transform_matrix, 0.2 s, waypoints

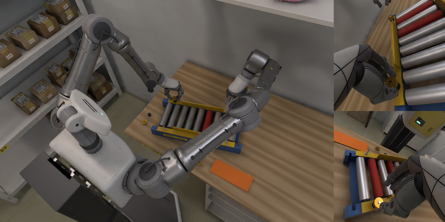R 665 -265 156, 0 0 -100, -94 34 0, 36, tips 14 24 134, 25 77 135, 7 76 135, -11 43 71. L 566 49 97, 0 0 -100, -61 79 0, 20, tips 15 -31 135, 26 -67 135, 7 -67 134, -11 -47 60. Base. Camera -41 -505 1103, 41 43 -80, 59 -80 -12
right matrix: -0.336 -0.942 -0.001 0.665 -0.942 0.336 -0.001 -0.265 0.002 0.000 -1.000 0.156; gripper: 0.036; thumb: 0.014 0.024 0.134; index: 0.025 0.077 0.135; middle: 0.007 0.076 0.135; ring: -0.011 0.043 0.071
left matrix: -0.792 -0.610 0.000 0.566 -0.610 0.792 -0.003 0.049 0.002 -0.003 -1.000 0.097; gripper: 0.020; thumb: 0.015 -0.031 0.135; index: 0.026 -0.067 0.135; middle: 0.007 -0.067 0.134; ring: -0.011 -0.047 0.060
base: 0.000 0.000 0.000

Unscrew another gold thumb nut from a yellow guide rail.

right matrix: -0.336 -0.942 -0.007 0.665 -0.942 0.336 0.000 -0.266 0.002 0.007 -1.000 0.156; gripper: 0.035; index: 0.026 0.077 0.135; ring: -0.011 0.043 0.070
left matrix: -0.799 -0.601 0.003 0.565 -0.601 0.799 0.001 0.048 -0.003 -0.001 -1.000 0.097; thumb: 0.016 -0.031 0.134; index: 0.027 -0.067 0.135; middle: 0.008 -0.067 0.134; ring: -0.011 -0.046 0.061
base: 0.001 0.000 0.000
